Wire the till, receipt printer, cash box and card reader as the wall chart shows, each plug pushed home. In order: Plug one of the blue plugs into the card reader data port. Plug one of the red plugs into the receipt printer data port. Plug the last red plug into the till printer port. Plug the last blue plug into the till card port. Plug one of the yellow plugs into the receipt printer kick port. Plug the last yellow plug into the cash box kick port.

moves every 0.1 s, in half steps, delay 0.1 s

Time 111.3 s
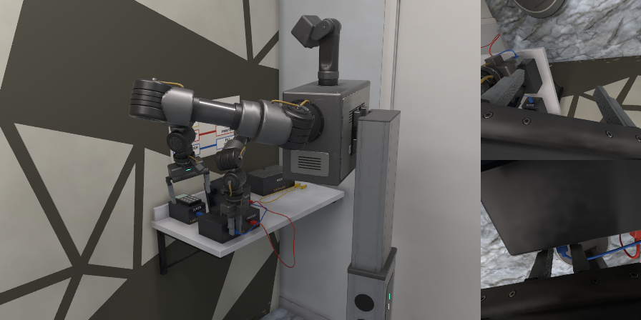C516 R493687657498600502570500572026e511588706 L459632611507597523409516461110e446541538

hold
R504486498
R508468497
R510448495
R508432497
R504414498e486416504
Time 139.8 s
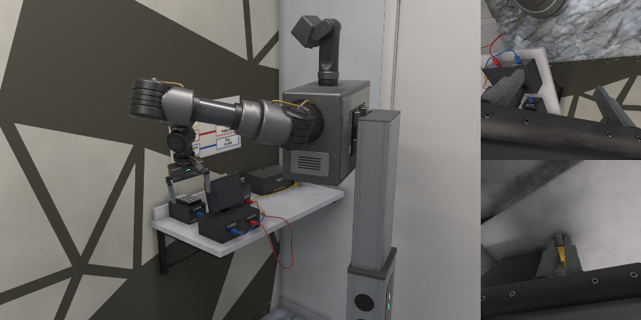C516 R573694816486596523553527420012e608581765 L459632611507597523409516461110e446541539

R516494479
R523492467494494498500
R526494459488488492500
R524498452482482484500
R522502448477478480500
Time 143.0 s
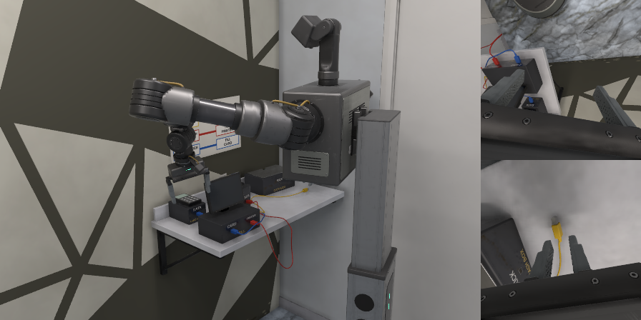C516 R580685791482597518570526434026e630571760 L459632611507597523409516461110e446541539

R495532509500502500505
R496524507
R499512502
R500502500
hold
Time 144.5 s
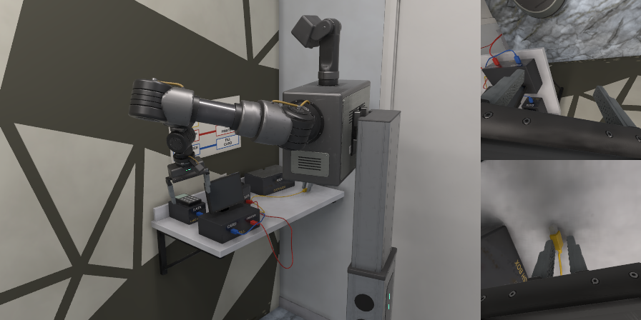C516 R579692793482596519569526433020e624575762 L459632610507597524409516461110e446541539

R489508509
R492512506
R495514503
R497510503
R500504503498500499496
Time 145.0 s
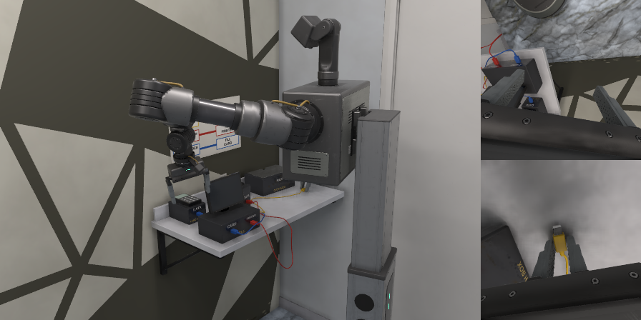C516 R577695795482597518569526433020e620576763 L459632611507597523409516461110e446541538

R500506503491500489500
R499508504482500478500
R496506505485500481500
R496504505494500492492
R497502503500500500492
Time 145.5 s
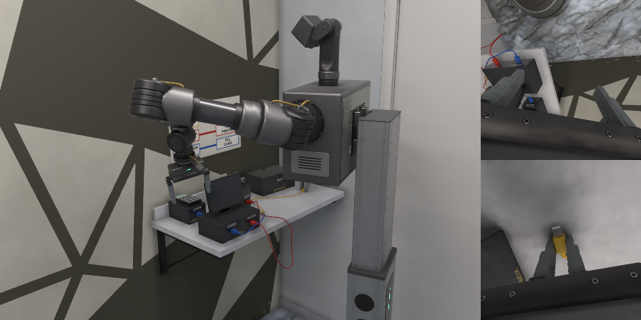C516 R577695795492599508571512431017e613578764 L459632611507597523409516461110e446541539

R499502502502500501492
hold
hold
hold
R493488499500484497500
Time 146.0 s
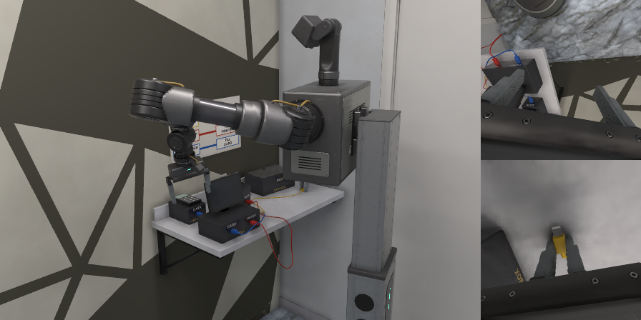C516 R577695795492599509571512431016e613578764 L459632611507597523409516461110e446541539

R486474498501466496500
R480468493502452494500
R477472490501444493500
R471476488501440493500
R468480491501440493500
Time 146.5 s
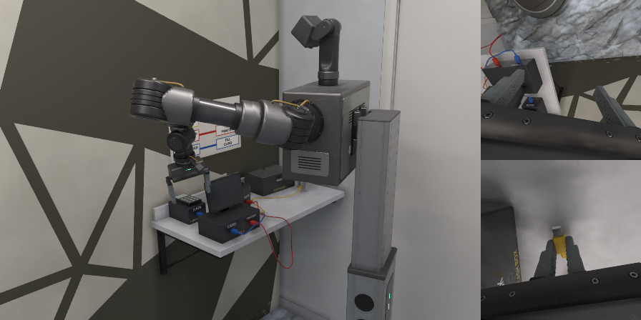C516 R572689794493600507591509460016e611575765 L459632611507597523409516461110e446541539

R467484492501440493500
R465486491500440494500
R467488489500440494500e473502503
R468488488500440494500e473504503
R468488488500440494500
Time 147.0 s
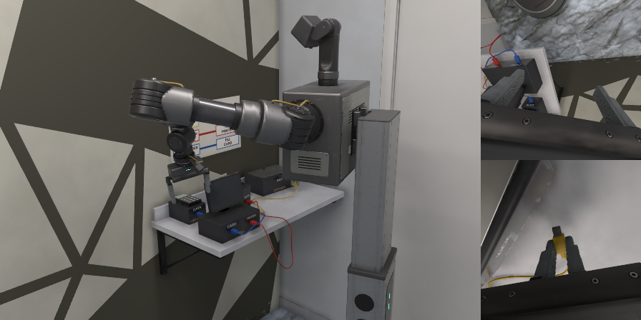C516 R564686792496600504599504512016e605574766 L459632611507597523409516461110e446541539

R470488489500442494500
R467494489498440496500
R467502492498444496500
R471512496498458496500
R479518503500474497500
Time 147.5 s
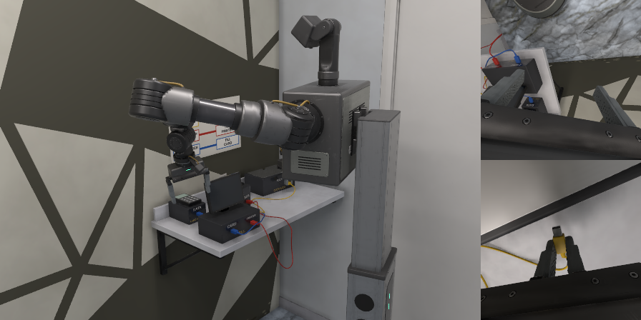C516 R556684790498600502581500559016e596574766 L459632611507597523409516461110e446541539

R489516504500488500500
R496506502
R500500500500500500500
hold
hold
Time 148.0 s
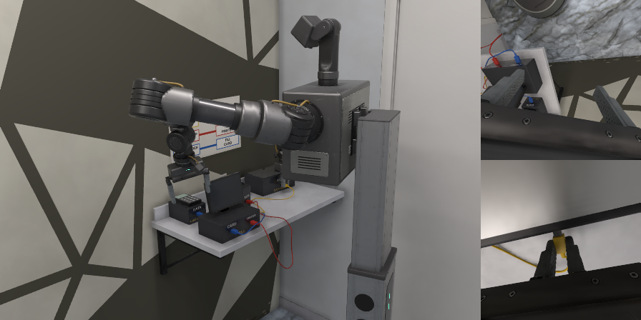C516 R553687790499600501576500565016e593575766 L459632611507597523409516461110e446541539

R497500503
R495498509
hold
hold
R498500499
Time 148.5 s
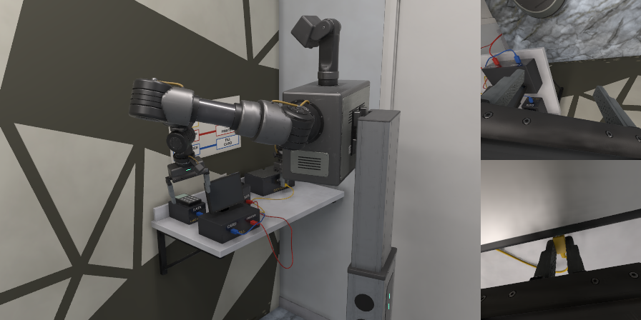C516 R553687791499600501576500565016e592575766 L459632611507597523409516461110e446541538

hold
hold
hold
R496500507
R492502512
R494504510
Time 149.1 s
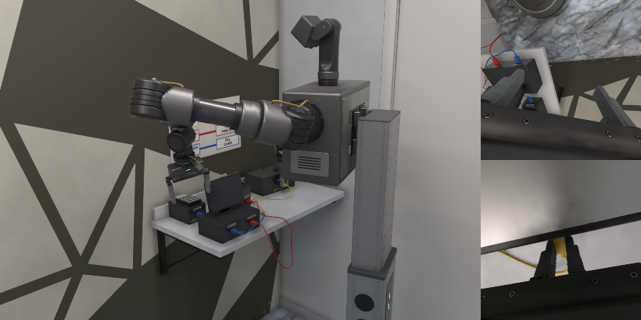C516 R552687793499600501576500565016e591576766 L459632611507597523409516461110e446541539

R498504506
R500504506
hold
R499506507
R496508507
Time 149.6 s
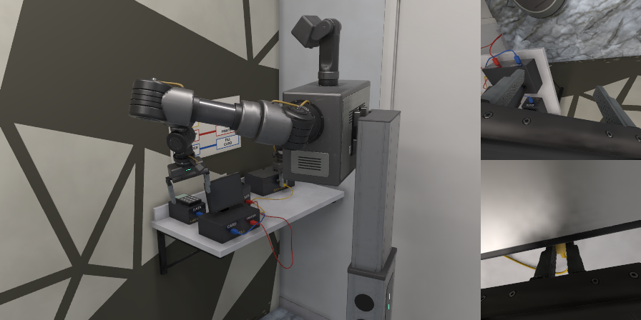C516 R551687793499600501576500565016e590576766 L459632610507597523409516461110e446541538

R496508507
hold
hold
R495506512
R488506516
R487506518
